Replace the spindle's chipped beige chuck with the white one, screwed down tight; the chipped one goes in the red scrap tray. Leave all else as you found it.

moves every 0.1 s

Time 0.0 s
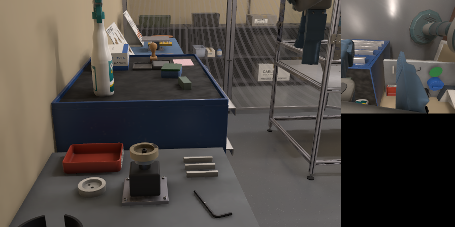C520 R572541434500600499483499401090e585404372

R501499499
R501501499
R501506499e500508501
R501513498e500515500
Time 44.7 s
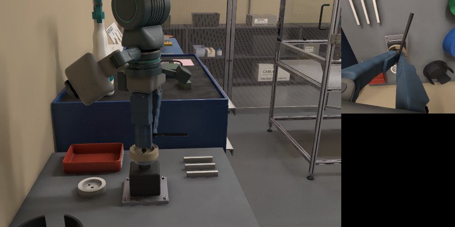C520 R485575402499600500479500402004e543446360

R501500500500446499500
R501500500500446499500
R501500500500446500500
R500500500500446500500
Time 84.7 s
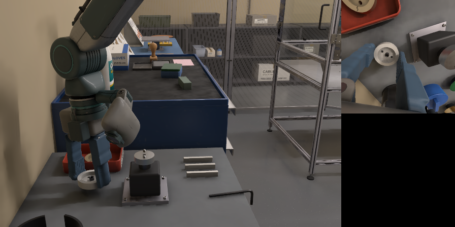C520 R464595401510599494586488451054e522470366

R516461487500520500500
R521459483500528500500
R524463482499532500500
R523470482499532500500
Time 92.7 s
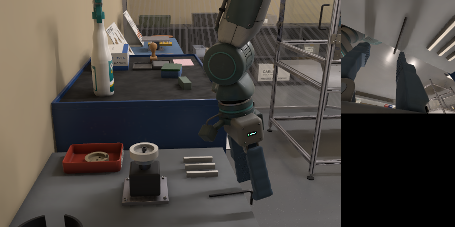C520 R537596406520598504477500597064e552447371

hold
hold
R507508500501499500460
R513516501501499500460
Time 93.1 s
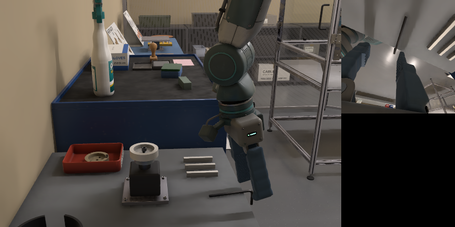C520 R538597406520598505477500597064e552447372

R514520500500500499460
R510518499500500500460
R506513496
R503505495
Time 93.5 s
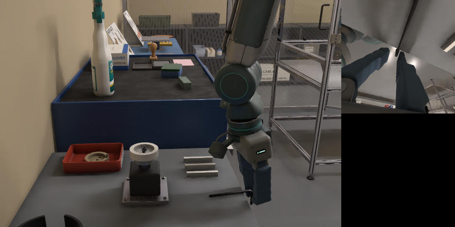C520 R542605406520598505476500597023e550452377

R501500496
R501499498
hold
hold
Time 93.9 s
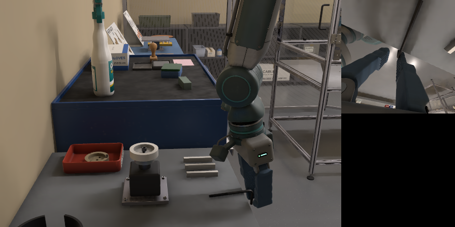C520 R542606405520598505476500597023e550452377

R501499499500500500477
hold
hold
hold
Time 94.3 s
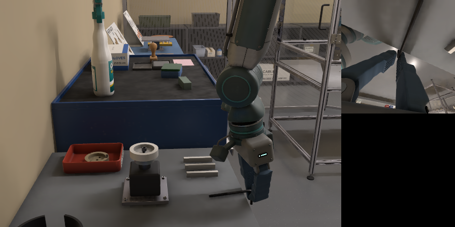C520 R542606405520598505476500597004e550452377

hold
hold
hold
hold
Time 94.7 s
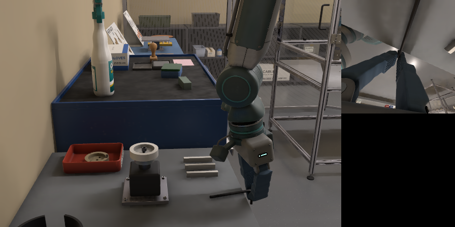C520 R542606405520598505476500597004e550452377

R500490499500499500500
R499482499500497500500
R496477498498488499500
R492478498496477498500
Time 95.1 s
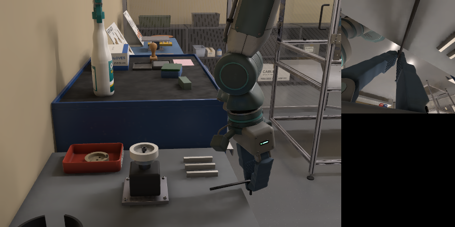C520 R541599405521598506464502593004e552448374

R488480498494467498500
R486483498493462498500
R485484498492460498500
R485484498492459497500
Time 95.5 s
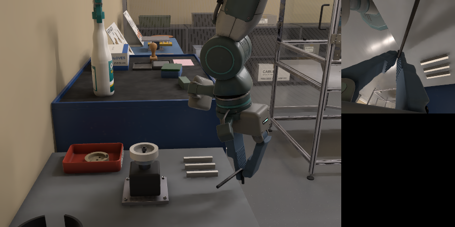C520 R534592405521598507420513559004e552445368

R485484498492458498500
R485485498491459498500
R486486497491459498500
R485486497491459498500
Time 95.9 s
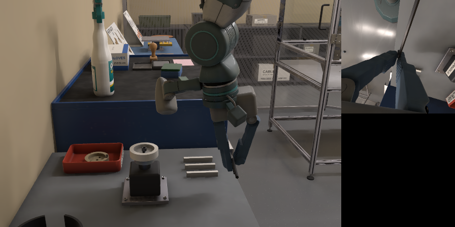C520 R528586404520598507402520500004e552442364

R485486498491459498500
R485487498491459498500
R484487498491459499500
R485487497491459499500
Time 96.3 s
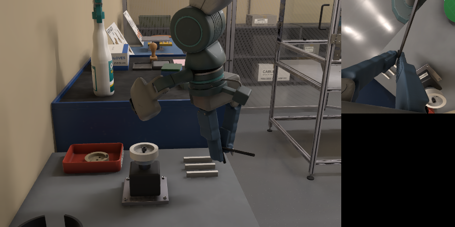C520 R521581404519598506421518442004e552441361

R485488497491459499500
R485489497490459499500
R484489497490459499500
R485489497491459499500
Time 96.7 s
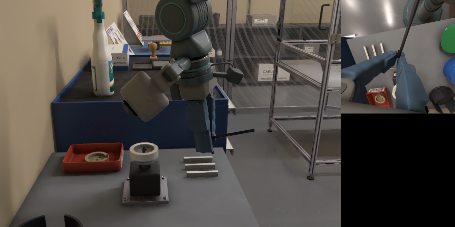C520 R514576403517598503469508405004e551441360

R485489497491459500500
R485490497490459500500
R485491497490459501500
R485492497491459501500
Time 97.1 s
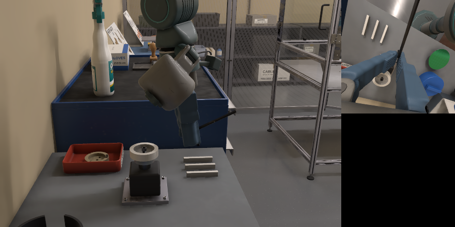C520 R507573402516599499530494405004e550441359

R485492497491459502500
R485492497491459502500
R485493498491459502500
R485493497491459503500
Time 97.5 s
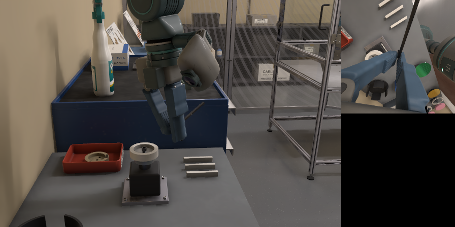C520 R500570401514599494579485440004e548443360

R485493497491459504500
R485494497491459504500
R485495497491459505500
R485494497491459506500
